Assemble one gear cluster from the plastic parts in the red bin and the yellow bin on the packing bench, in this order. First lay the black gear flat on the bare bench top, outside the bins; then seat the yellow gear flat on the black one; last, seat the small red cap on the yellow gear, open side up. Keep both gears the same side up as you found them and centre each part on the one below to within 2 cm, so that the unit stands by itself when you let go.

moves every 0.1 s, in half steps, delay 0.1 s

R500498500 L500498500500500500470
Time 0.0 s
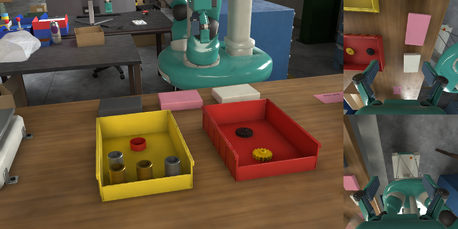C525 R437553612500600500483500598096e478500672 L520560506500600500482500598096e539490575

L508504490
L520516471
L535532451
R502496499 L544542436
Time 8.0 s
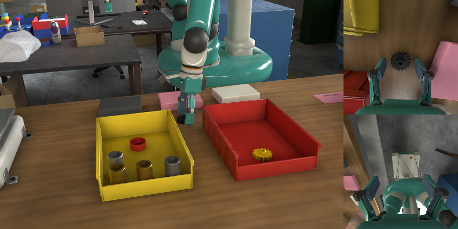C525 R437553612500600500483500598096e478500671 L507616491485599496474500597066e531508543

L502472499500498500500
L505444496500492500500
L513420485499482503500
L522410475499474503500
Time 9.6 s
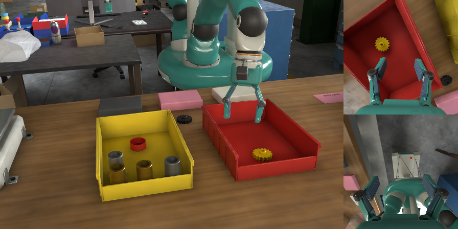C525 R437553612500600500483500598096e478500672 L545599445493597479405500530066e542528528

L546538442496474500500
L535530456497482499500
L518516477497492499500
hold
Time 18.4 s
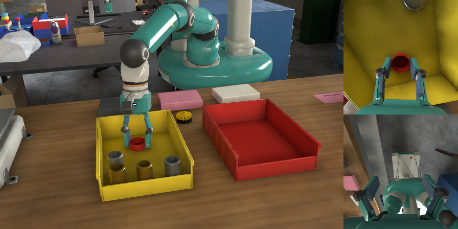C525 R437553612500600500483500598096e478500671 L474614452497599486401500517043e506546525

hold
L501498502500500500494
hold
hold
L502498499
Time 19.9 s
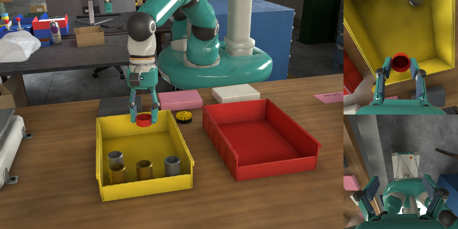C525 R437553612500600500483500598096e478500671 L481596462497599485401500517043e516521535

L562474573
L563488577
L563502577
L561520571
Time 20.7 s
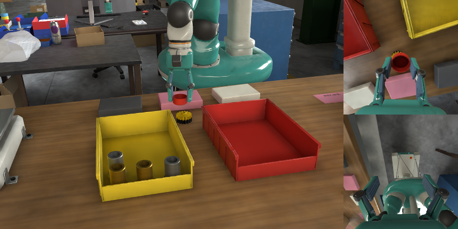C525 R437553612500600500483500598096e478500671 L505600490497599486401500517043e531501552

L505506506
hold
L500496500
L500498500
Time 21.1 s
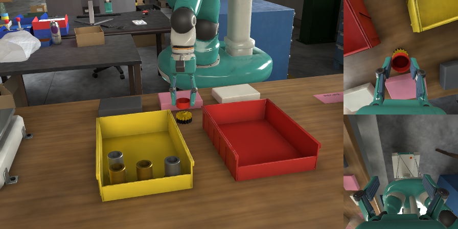C525 R437553612500600500483500598096e478500671 L506602491498599486401500517043e531501552

L500514500
L502526499
L502526499
L500516500
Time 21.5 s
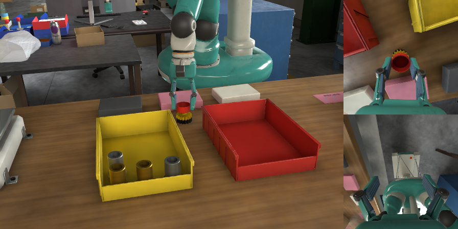C525 R437553612500600500483500598096e478500672 L506607491498599486401500517043e530503549

L501506502
hold
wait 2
L502498499500500500523
hold
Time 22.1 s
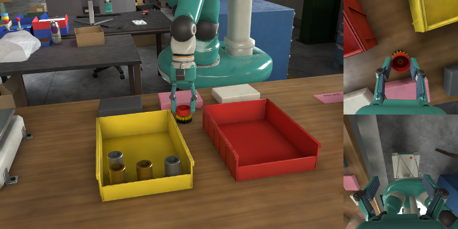C525 R437553612500600500483500598096e478500671 L506608491498599486401500517043e530503549

hold
hold
hold
hold
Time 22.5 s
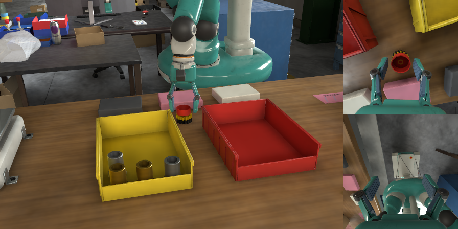C525 R437553612500600500483500598096e478500671 L506609491498599486401500517066e530503549

hold
hold
L500468500
L500438500
L501410502
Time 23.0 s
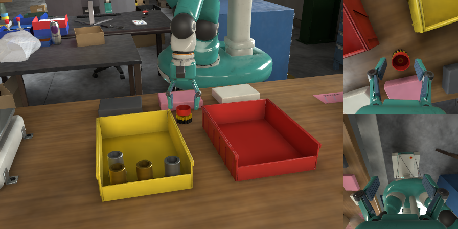C525 R437553612500600500483500598096e478500671 L506602491498599486401500517066e531501552

L501400502
L500408500
L500428500
L500460500
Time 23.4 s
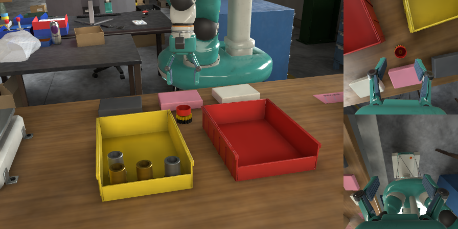C525 R437553612500600500483500598096e478500671 L506584491498599486401500517066e533496560

L500486500
hold
hold
hold
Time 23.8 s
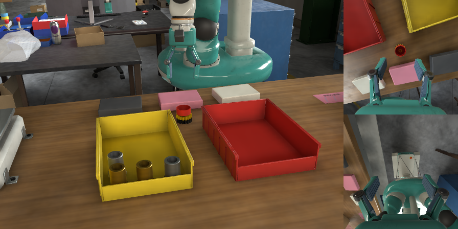C525 R437553612500600500483500598096e478500671 L506582491498599486401500517066e534496560

hold
hold
hold
hold
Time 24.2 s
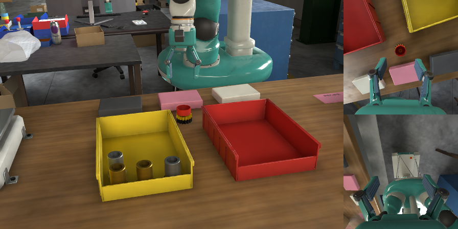C525 R437553612500600500483500598096e478500672 L506582491498599486401500517066e534496560

hold
hold
hold
hold
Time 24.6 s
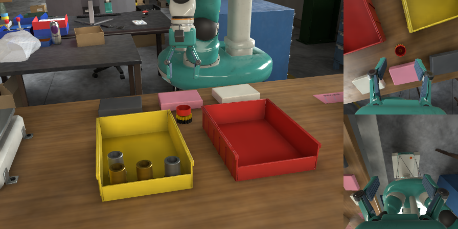C525 R437553612500600500483500598096e478500672 L506582491498599486401500517066e534496560

done
